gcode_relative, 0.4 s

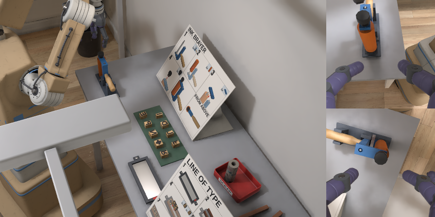R 406 -89 221, 0 0 -100, 11 99 0, 60, tips 0 -38 146, 0 38 146. L 415 27 166, -25 -66 -71, -94 35 0, 46, tips 0 32 146, 0 -31 147. Base. Camera -356 -1225 1266, 49 47 -74, 72 -69 4

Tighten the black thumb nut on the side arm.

M2
